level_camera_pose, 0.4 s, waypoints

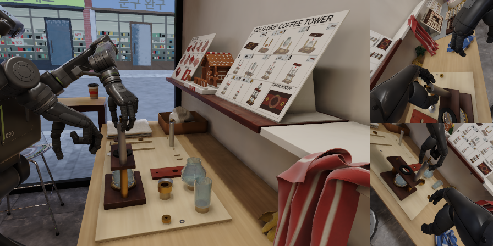R -274 248 593, 0 100 1, 83 0 57, 63, tips 15 8 125, 24 85 126, 6 86 126, -10 40 66, -22 39 59. L -200 228 758, -1 100 0, -77 -1 64, 30, tips 14 -24 125, 24 -69 125, 7 -69 125, -10 -40 62, -22 -40 56. Base. Camera 1281, 1 27 96, 100 -2 0
R431562398500600501583500557063t500500500i500500500m500500500r500500500l500500500 L450557440499600500423499564030t500500500i500500500m500500500r500500500l500500500 B500500500

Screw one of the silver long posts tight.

Rt500499500l500500499 L450557440499600500401499484018t500493500i500504500m500505500r500500504l501501504
